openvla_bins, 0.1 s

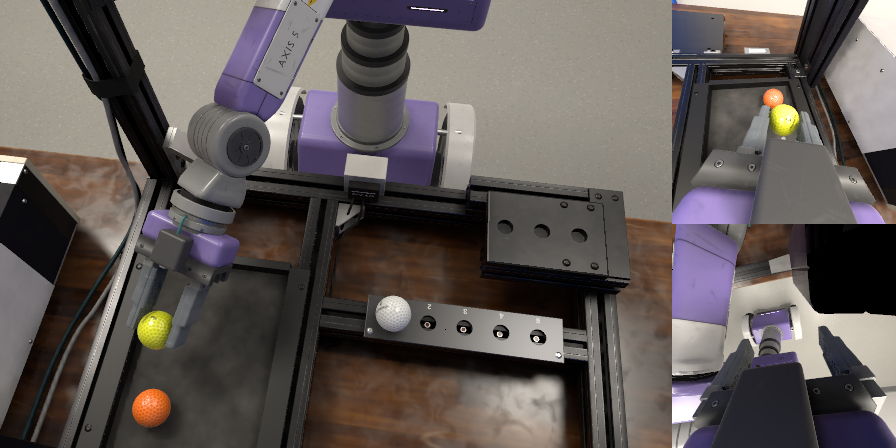R -153 -277 628, 1 45 89, -99 -12 7, 94. L -198 114 651, -37 92 12, -90 -39 20, 41. Camera 701, -1 -45 -89

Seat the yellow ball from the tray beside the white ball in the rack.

128 128 128 128 128 128 255 136 127 127 130 135 130 86
